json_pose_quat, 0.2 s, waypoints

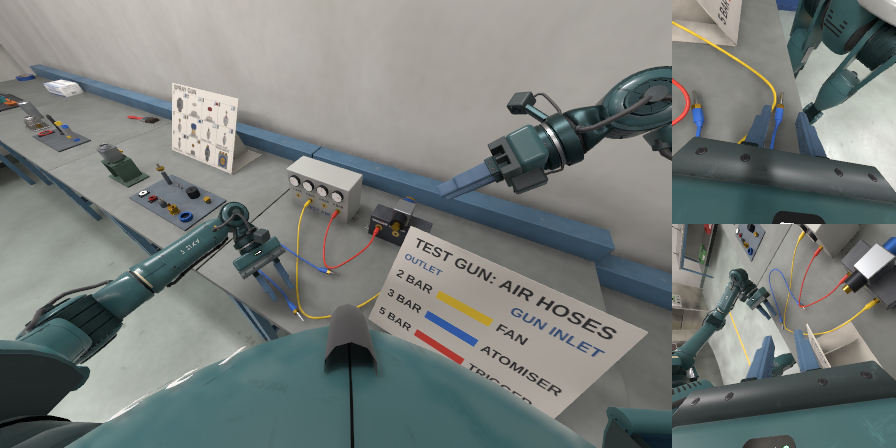R 416 -174 334, 11 72 -69, 53 -63 -57, 29. L 356 148 65, -54 -55 -63, -70 71 -2, 35. Base. Head 3 47. Camera 109 4 572, 68 3 -73, 5 -100 0
{"right": {"position": [0.416, -0.174, 0.334], "rotation": [0.361, -0.889, -0.234, -0.156], "gripper": 0.029}, "left": {"position": [0.356, 0.148, 0.065], "rotation": [0.394, 0.340, -0.837, 0.170], "gripper": 0.035}, "base": [0.000, 0.000, 0.000], "head": [0.046, 0.820]}

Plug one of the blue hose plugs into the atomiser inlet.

{"left": {"position": [0.349, 0.136, 0.033], "rotation": [0.393, 0.342, -0.837, 0.171]}, "head": [0.047, 0.819]}
